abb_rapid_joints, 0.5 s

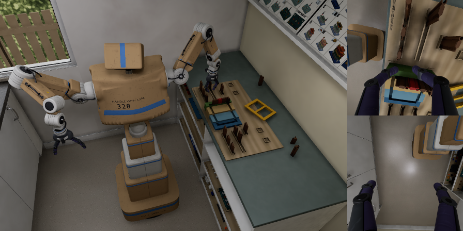R joints -9 133 17 136 -60 31 65, 254 -381 269, 0 0 -100, 0 100 0, 126, tips 0 -74 146, 0 74 147. L joints 33 145 -126 119 -8 15 -18, -134 569 137, 2 1 -100, -23 97 1, 30, tips 0 24 146, 0 -23 146. Torso joints 587. Base. Camera 1193 -68 1390, -67 18 -72, 27 96 -1
T_ROB_R: MoveAbsJ [-8.7,132.5,17.5,136.1,-59.6,30.8,64.9], vmax, fine, tool0;
T_ROB_R: g_MoveTo 126.1;
T_ROB_R: Set_thumb [0.0,-74.4,146.1];
T_ROB_R: Set_index [0.0,73.6,146.7];
T_ROB_L: MoveAbsJ [33.2,145.2,-125.9,118.8,-8.4,15.4,-17.9], vmax, fine, tool0;
T_ROB_L: g_MoveTo 29.5;
T_ROB_L: Set_thumb [0.0,23.6,145.7];
T_ROB_L: Set_index [0.0,-22.5,146.4];
Set_torso [586.6];
Set_base [0.0,0.0,0.0];

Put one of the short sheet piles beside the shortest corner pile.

T_ROB_R: MoveAbsJ [-8.5,132.6,17.5,136.1,-59.7,31.1,64.9], vmax, fine, tool0;
T_ROB_L: MoveAbsJ [31.9,138.1,-135.0,119.1,1.7,10.1,-31.5], vmax, fine, tool0;
T_ROB_L: g_MoveTo 30.1;
T_ROB_L: Set_thumb [0.0,23.8,145.8];
T_ROB_L: Set_index [0.0,-22.9,146.5];
Set_torso [585.6];
Set_base [0.1,0.0,0.0];
